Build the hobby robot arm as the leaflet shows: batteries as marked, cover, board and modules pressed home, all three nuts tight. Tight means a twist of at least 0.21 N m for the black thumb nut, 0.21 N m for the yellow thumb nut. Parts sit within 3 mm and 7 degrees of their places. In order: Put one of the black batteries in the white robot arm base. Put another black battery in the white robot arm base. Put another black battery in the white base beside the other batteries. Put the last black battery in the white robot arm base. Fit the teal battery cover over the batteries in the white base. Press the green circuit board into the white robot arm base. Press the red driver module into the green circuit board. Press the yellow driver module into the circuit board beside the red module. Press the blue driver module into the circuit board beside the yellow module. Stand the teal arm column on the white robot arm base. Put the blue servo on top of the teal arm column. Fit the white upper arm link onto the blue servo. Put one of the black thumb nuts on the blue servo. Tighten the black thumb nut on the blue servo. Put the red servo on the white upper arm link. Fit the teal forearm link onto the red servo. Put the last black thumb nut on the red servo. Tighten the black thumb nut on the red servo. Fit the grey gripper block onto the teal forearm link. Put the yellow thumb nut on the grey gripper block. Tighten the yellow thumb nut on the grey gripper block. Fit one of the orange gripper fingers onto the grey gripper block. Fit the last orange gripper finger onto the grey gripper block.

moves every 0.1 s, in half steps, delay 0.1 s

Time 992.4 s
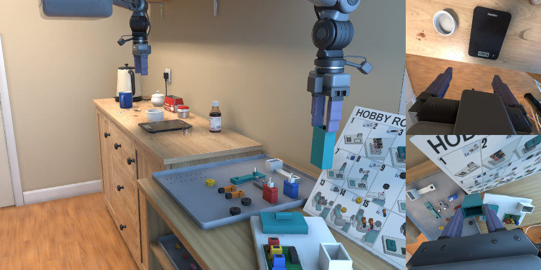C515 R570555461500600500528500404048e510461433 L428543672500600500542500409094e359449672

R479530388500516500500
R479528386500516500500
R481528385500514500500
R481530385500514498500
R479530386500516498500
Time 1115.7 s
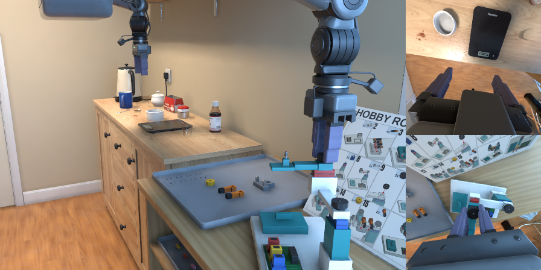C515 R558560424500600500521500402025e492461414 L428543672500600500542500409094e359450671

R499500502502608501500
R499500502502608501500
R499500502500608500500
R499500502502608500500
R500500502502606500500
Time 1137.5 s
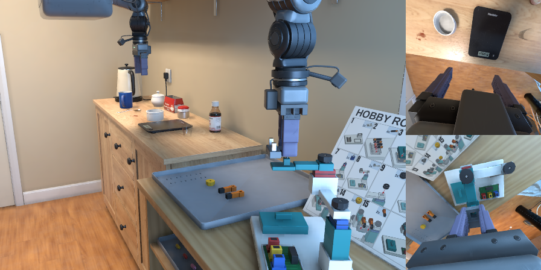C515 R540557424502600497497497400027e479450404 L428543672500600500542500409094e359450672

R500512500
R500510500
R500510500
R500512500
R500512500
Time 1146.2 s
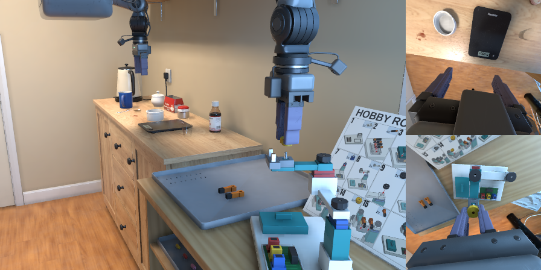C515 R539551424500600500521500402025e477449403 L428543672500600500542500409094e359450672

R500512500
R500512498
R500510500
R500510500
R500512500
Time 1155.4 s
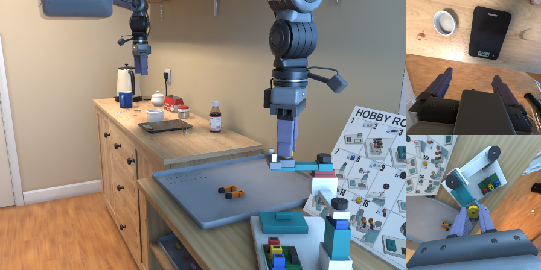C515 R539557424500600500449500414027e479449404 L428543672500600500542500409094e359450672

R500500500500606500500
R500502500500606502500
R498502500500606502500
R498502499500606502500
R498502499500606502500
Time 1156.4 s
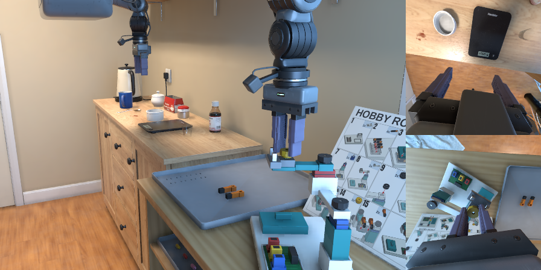C515 R539557424501600499445501583027e479449404 L428543672500600500542500409094e359450672

R498502500502606501500
R500502500502598501500
R500500500502560501500
R500500500500522500500
R500502500500504500500
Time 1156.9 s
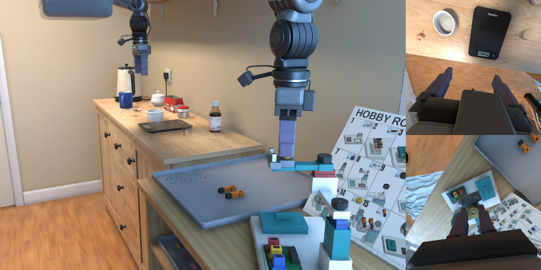C515 R539557424500600500527500596027e479449404 L428543672500600500542500409094e359450672

hold
hold
R500500500500500500510
R500500500500500500507
hold
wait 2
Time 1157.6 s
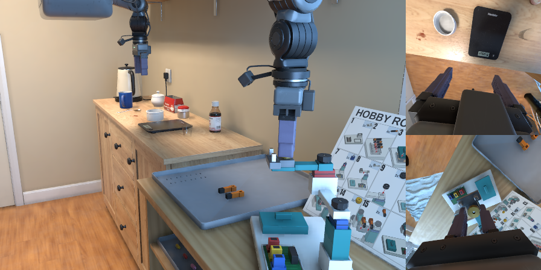C515 R539557424500600499529501596036e479449404 L428543672500600500542500409094e359450672

hold
R500498500500492500500
R500490500500454500500
R500482500500416502500
R500486500500398502500
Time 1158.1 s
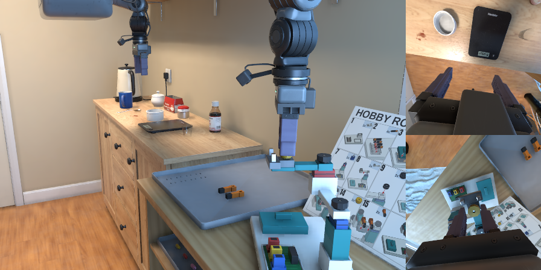C515 R539555424500600500505500600034e479449404 L428543672500600500542500409094e359450672

R500496502500394500500
R498500500500394500500
R500500500500394500500
R502500500500394500500
R500500500500396500500
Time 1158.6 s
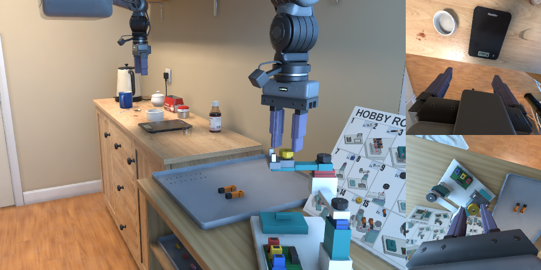C515 R539554424500600500418500558034e479448404 L428543672500600500542500409094e359450672

R500500500500394500500
R502500500500394500500
R502500500500394500500
R498500500500394500500
R500500500500394498500
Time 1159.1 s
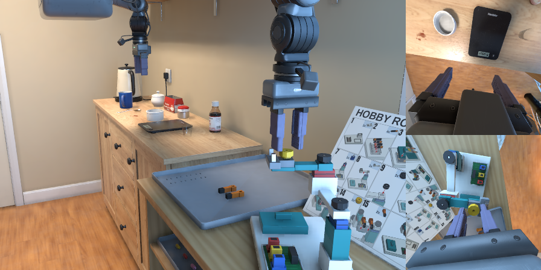C515 R539554424500600500408500461034e479448404 L428543672500600500542500409094e359450672

R500500500500394498500
R500500500500396500500
R500502500500396500500
R500510500500394500500
R500518500500402500466
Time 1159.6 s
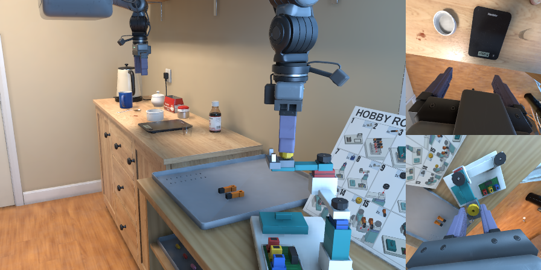C515 R539555424500600500484500401034e479447404 L428543672500600500542500409094e359450672

R500514500500438500500
hold
hold
hold
hold
R500500500500508500500
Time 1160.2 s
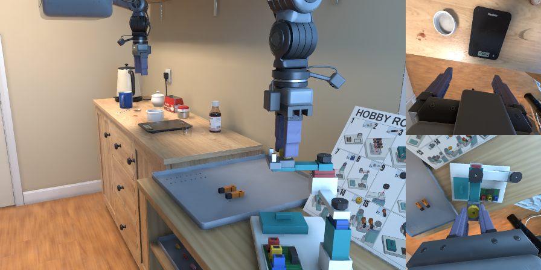C515 R539557424500600500521500402026e480448405 L428543672500600500542500409094e359450672

R500500500500544500500
R500500500500584500500
R500500500500602500500
R500500500500606500500
R500500498500606500500
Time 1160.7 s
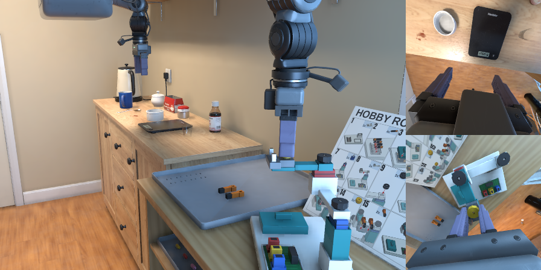C515 R539557424501600500468500405026e479448405 L428543672500600500542500409094e359450672

R500500498500606502500
R500500500500606502500
R498502500500606500500
R498502500500606500500
R498502499500606502500
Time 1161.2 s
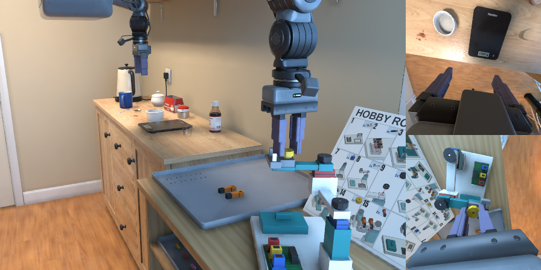C515 R539557424501600500403501477026e479448405 L428543672500600500542500409094e359450672

R500500500500606502500
R498502500500606502500
R498502500500606502500
R498502500502606501500
R498502500502606501500
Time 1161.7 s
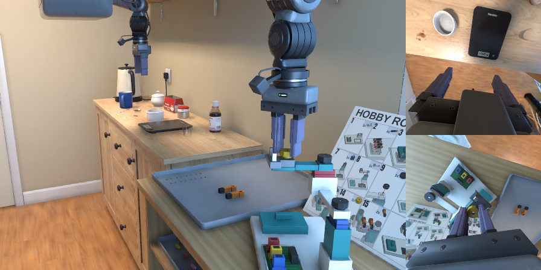C515 R539557424501600499429501571026e479448405 L428543672500600500542500409094e359450672

R498502500503606503500
R500502500502606501500
R500502502502598501500
R500502502502560500500
R500500502502520500500
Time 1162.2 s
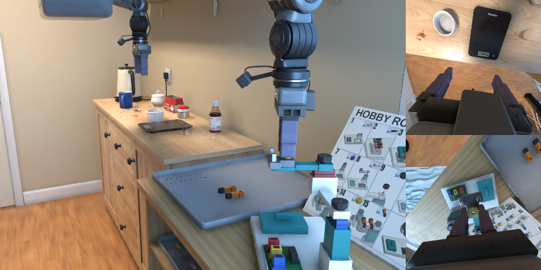C515 R539557424500600499520501598026e480449405 L428543672500600500542500409094e359450672

R500500500
hold
R500502500500500500510
R500502500500500500508
hold
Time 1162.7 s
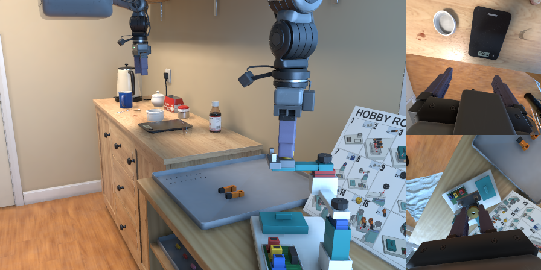C515 R539557424500600499529501596026e480449405 L428543672500600500542500409094e359450672

hold
hold
hold
R500498502500492500500
R500488502500456500500
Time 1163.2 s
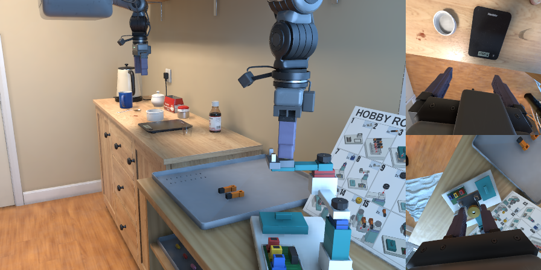C515 R539557424500600500528500596034e480449405 L428543672500600500542500409094e359450672

R500480500500416500500
R500486498500398500500
R500496498500394502500
R500500500500394500500
R500500500500394500500
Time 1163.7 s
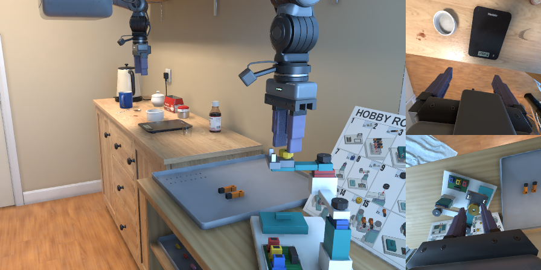C515 R539554424500600500448500585034e479447404 L428543672500600500542500409094e359450672

R500500498498394500500
R500500500500394500500
R500500502500394500500
R500500500500394500500
R500500500500394500500
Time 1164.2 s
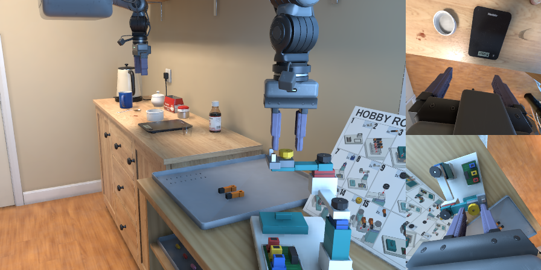C515 R539554424500600500400500501034e479447405 L428543672500600500542500409094e359450672

R500500500500394498500
R500500500500394498500
R500500500500396500500
R500500500500396500500
R500502500500394500500
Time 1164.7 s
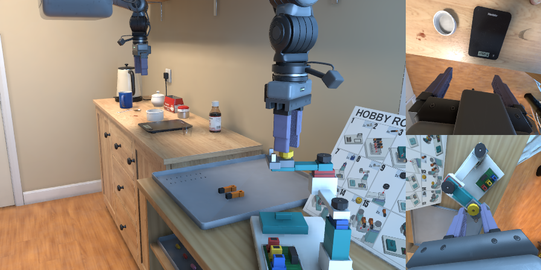C515 R539554424500600500446500416034e479446405 L428543672500600500542500409094e359450672

R500510500500394500500
R500518500500400500466
R500514500500438500500
hold
hold
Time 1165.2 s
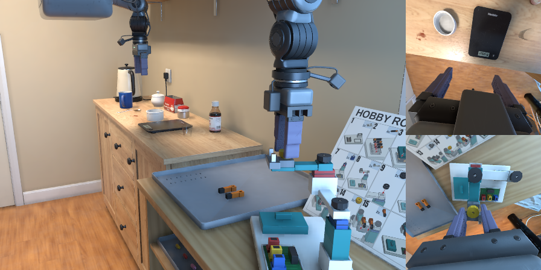C515 R539557424500600500521500402034e480447405 L428543672500600500542500409094e359450672

hold
hold
R500500500500506500500
R500500500500544500500
R500500500500586500500
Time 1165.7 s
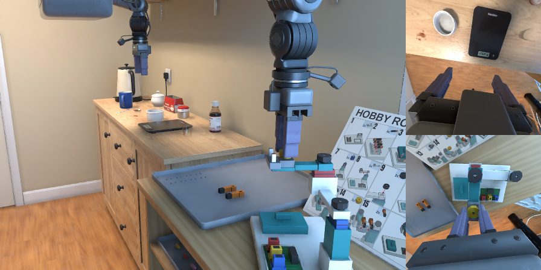C515 R539557424500600501515501401025e480447405 L428543672500600500542500409094e359450672

R500500500500602500500
R500500500500606500500
R500500498500606500500
R500500498500606500500
R500502500500606502500
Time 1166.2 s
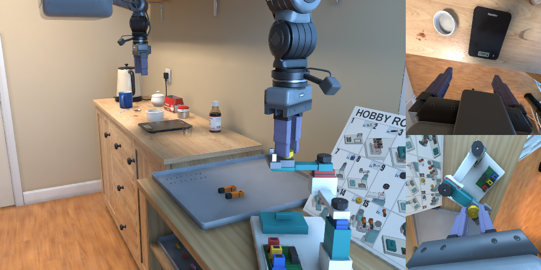C515 R539557424501600500426501433025e480447405 L428543672500600500542500409094e359450672

R500502500500606502500
R498502500500606502500
R498502499500606502500
R498502500500606502500
R498502500500606502500
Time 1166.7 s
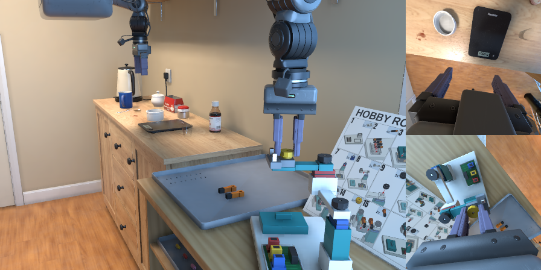C515 R539557424501600500404501527025e480447405 L428543672500600500542500409094e359450672

R498502500500606502500
R498502500502606501500
R500500500502606500500
R500500500500606500500
R500502500500606502500
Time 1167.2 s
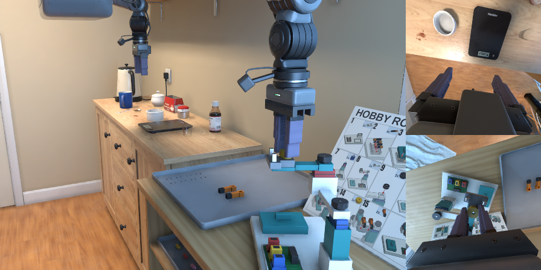C515 R539557424500600500472501596025e480448405 L428543672500600500542500409094e359450672

R500502500502598500500
R500500500500560500500
R500500500500520500500
R500500500500504500500
hold
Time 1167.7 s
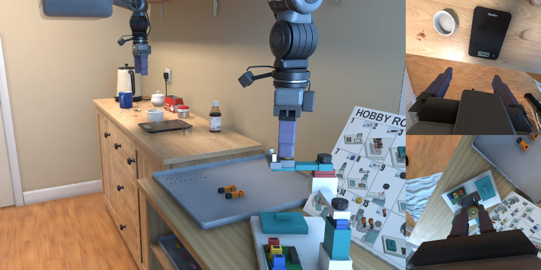C515 R539557424500600500529500596025e480448405 L428543672500600500542500409094e359450672

hold
R500500500500500500510
R500500500500500500509
hold
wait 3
R500498500500492500500
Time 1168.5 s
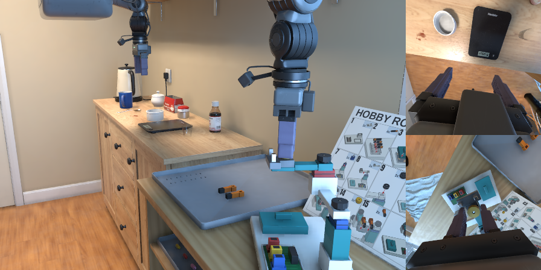C515 R539557424500600500529500596034e480448405 L428543672500600500542500409094e359450672

R500490500500454500500
R500482500500416500500
R500486500500398500500
R500496498500394500500
R500500500500394500500
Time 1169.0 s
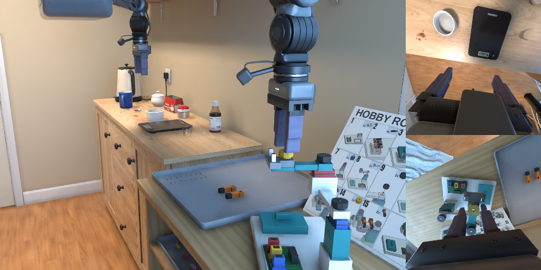C515 R539554424500600500466500594034e479446405 L428543672500600500542500409094e359450672

R502500500498394500500
R500500500498394500500
R500500500500394500500
R502500500500396500500e497504497
R500500500500396500500
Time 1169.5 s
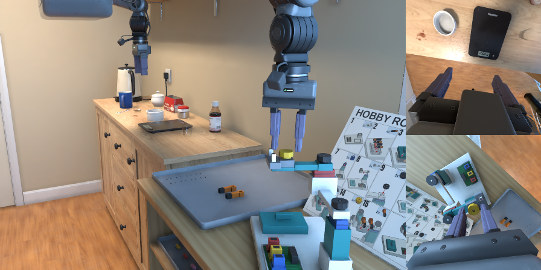C515 R539554424500600500402500521034e480446405 L428543672500600500542500409094e359450672

R500500502500394500500
R500500498500394500500
R500500500500394500500
R500500500500394500500
R500500500500394500500
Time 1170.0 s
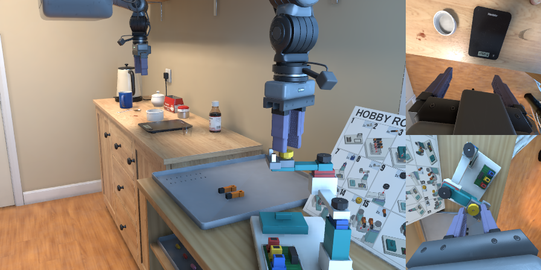C515 R539554424500600500430500428034e479446405 L428543672500600500542500409094e359450672

R500502500500394498500
R500510500500394498500
R500518500500402500466
R500514502500440500500
hold
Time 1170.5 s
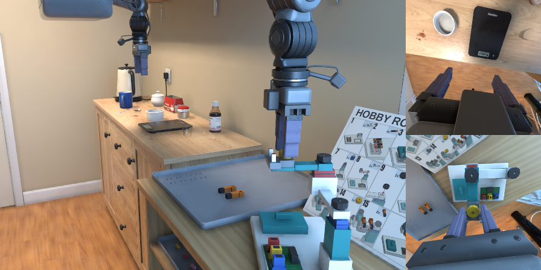C515 R539557424500600500517500402034e480447405 L428543672500600500542500409094e359450672

R500500500500496500500
hold
hold
R500500500500508500500
R500500500500546500500
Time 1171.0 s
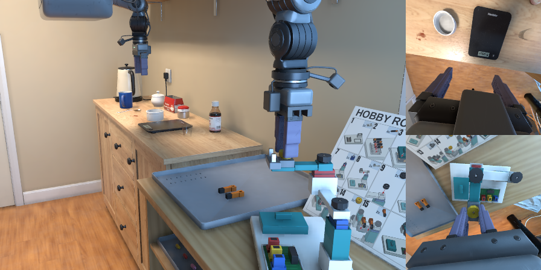C515 R539557424500600500521500402027e480447405 L428543672500600500542500409094e359450672

R500500498500586500500
R500500498500602500500
R500500500500606500500
R500502500500606502500
R500502500500606502500
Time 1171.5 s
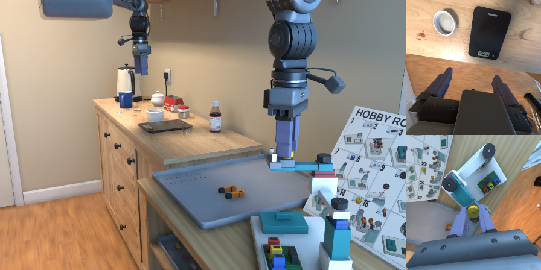C515 R539557424501600500441500419027e480447405 L428543672500600500542500409094e359450671

R498502499500606502500
R498502499500606500500
R498502499500606502500
R498502499500606502500
R498502499500606502500
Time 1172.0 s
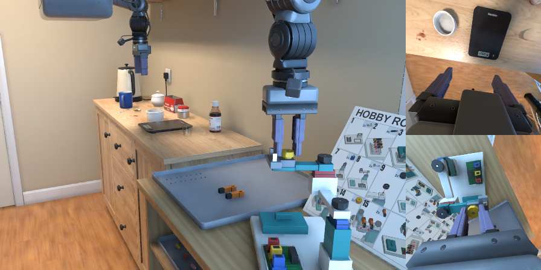C515 R540557424501600500400501507027e480447405 L428543672500600500542500409094e359450671

R498502500501606504500
R498502500501606504500
R498502500500606502500
R496504501502606501500
R496504501502606501500
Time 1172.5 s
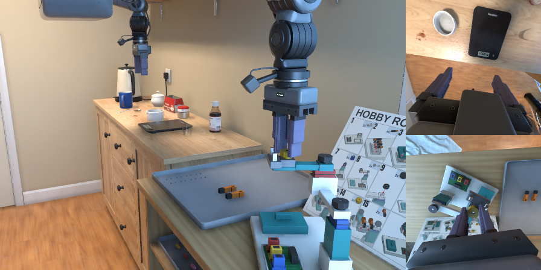C515 R539557424501600499454501589027e480448405 L428543672500600500542500409094e359450672

R498502500502606501500
R500502500502598501500
R500502500502560501500
hold
R500502502500504500500
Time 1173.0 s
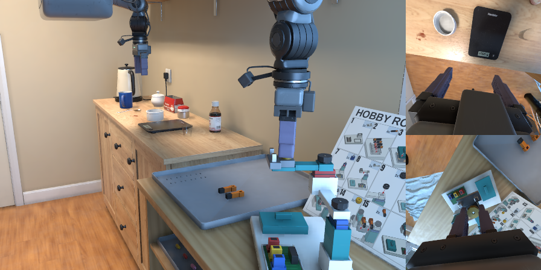C515 R539557424500600500528500596027e480448405 L428543672500600500542500409094e359450671

hold
hold
R500500500502498500510
R500500500502498500507
hold
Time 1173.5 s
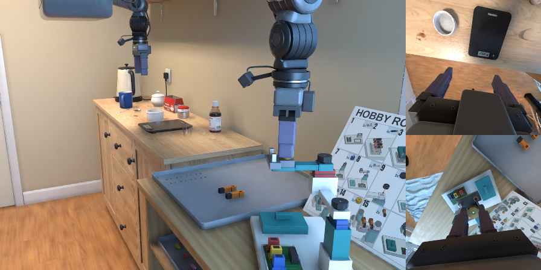C515 R539557424500600500529500596027e480448405 L428543672500600500542500409094e359450672

hold
hold
hold
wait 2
R500500500500494500500
R500490500500456500500
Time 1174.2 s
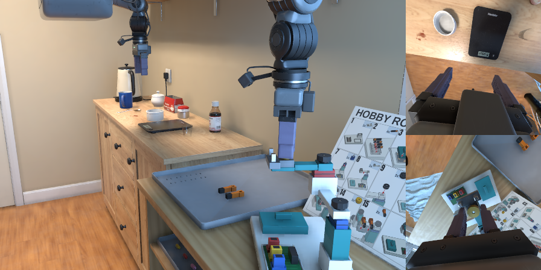C515 R539557424500600500529500596034e480448405 L428543672500600500542500409094e359450671

R500482500500414500500
R500484498498398500500
R500494500498394500500
R500500500500394500500
R500502500500394500500
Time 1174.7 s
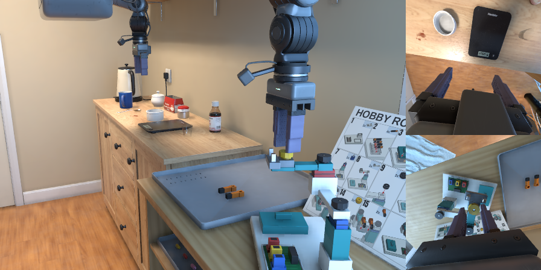C515 R539554424500600499457500590034e480446405 L428543672500600500542500409094e359450671

R502500500500394500500
R500500502500394500500
R500500500500394500500
R500500500498394500500
R500500500498396500500e500504498
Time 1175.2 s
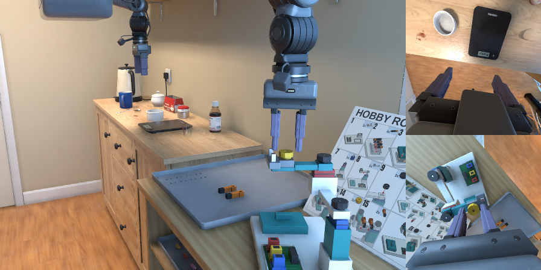C515 R539555424500600500401500511034e480446405 L428543672500600500542500409094e359450672

R500502500500396500500
R502500500500394500500
R500500500500394500500
R500500500500394500500
R498502500500394500500
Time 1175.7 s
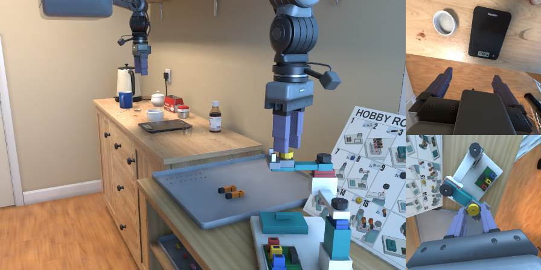C515 R539555424500600500438500421034e480446405 L428543672500600500542500409094e359450672

R500510500500396500500
R500518500500402500466
R500514500500440500500
R500504500500480500500
hold
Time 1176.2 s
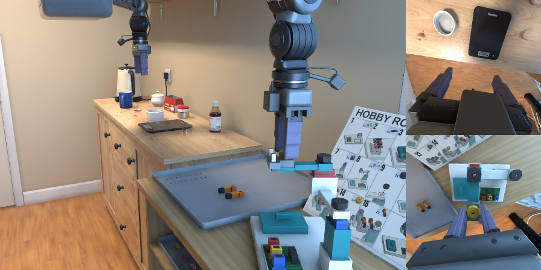C515 R539557424500600500520500402034e480447405 L428543672500600500542500409094e359450672

hold
hold
R500500500500506500500
R500500500500544500500
R500500500500586500500
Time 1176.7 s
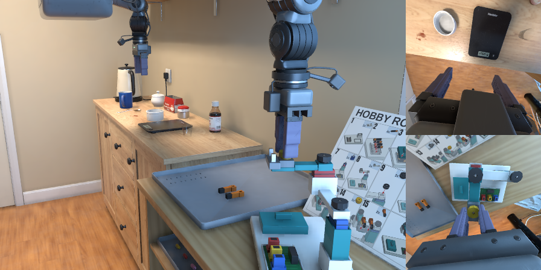C515 R539557424500600500519500402026e480447405 L428543672500600500542500409094e359450672

R500500500500604500500
R500500498500606500500
R500500498500604500500
R500500500500606500500
R500502500500606500500
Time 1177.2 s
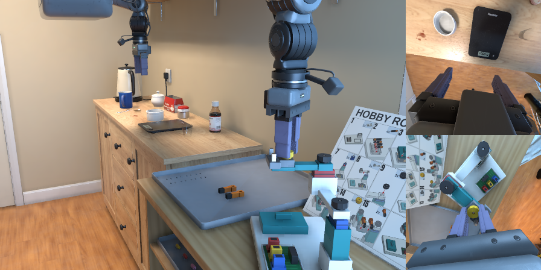C515 R539557424501600500433501425026e480447405 L428543672500600500542500409094e359450672

R498502500500606502500
R498500499500606502500
R498502499500606502500
R498502500500606502500
R498502500500606502500
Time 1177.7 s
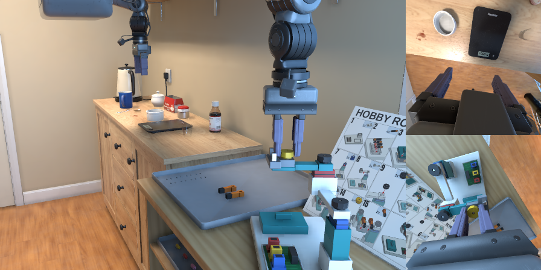C515 R539557424501600500402501517026e480447405 L428543672500600500542500409094e359450672

R498502500500606502500
R498502499500606502500
R498502500500606502500
R498502500502606501500
R500502500502606501500
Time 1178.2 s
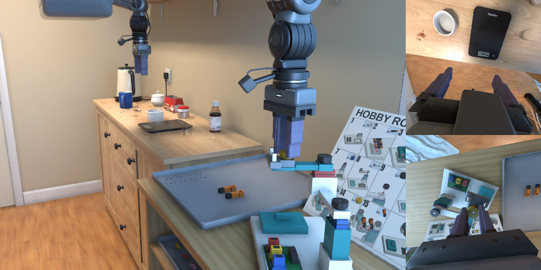C515 R539557424501600499462501593026e480448405 L428543672500600500542500409094e359450672

R500502500502598501500
R500502500502562501500
hold
hold
hold
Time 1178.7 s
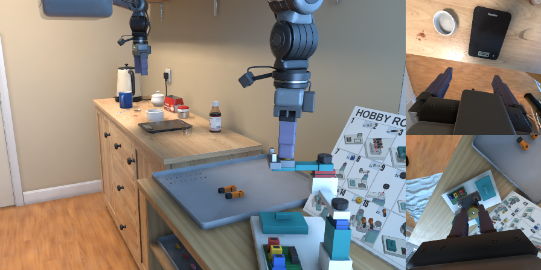C515 R539557424500600500529500596026e480448405 L428543672500600500542500409094e359450672

R500502502500500500510
R500502502500500500508
hold
hold
R500500500
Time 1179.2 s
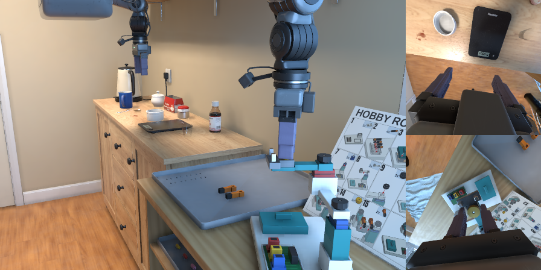C515 R539558424500600500530500596034e480449405 L428543672500600500542500409094e359450671

hold
R500494500500474500500
R500484500500432500500
R500482500500404500500
R500490500500396500500
R500498500500394500500
